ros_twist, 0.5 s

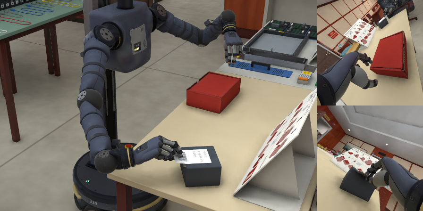R 614 -557 881, 72 52 -47, 38 28 88, 0, tips 15 40 124, 24 55 126, 6 55 125, -10 40 66, -21 39 59. L 496 181 932, 15 -21 -97, -56 79 -25, 56, tips 15 -11 125, 24 -82 125, 6 -82 126, -10 -40 66, -22 -39 60. Base. Camera 1098 -1535 1624, -44 77 -46, 87 50 1

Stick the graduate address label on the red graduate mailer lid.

right_twist: {linear: {x: -0.040, y: -0.028, z: 0.099}, angular: {x: -0.02, y: 0.04, z: 0.00}}
right_gripper: {position: 0.000}
right_thumb: {thumb_x: 0.002, thumb_y: 0.028, thumb_z: -0.014}
right_index: {index_x: -0.002, index_y: -0.014, index_z: -0.007}
right_middle: {middle_x: -0.001, middle_y: -0.014, middle_z: -0.009}
right_ring: {ring_x: 0.000, ring_y: 0.000, ring_z: -0.010}
right_little: {little_x: 0.001, little_y: 0.002, little_z: -0.010}
left_twist: {linear: {x: 0.000, y: 0.000, z: 0.000}, angular: {x: 0.00, y: 0.00, z: 0.00}}
left_gripper: {position: 0.056}
left_thumb: {thumb_x: 0.000, thumb_y: 0.000, thumb_z: 0.000}
left_index: {index_x: 0.000, index_y: 0.000, index_z: 0.000}
left_middle: {middle_x: 0.000, middle_y: 0.000, middle_z: 0.000}
left_ring: {ring_x: 0.000, ring_y: 0.000, ring_z: 0.000}
left_little: {little_x: 0.000, little_y: 0.000, little_z: 0.000}
cmd_vel: {linear: {x: 0.000, y: 0.000}, angular: {z: 0.000}}
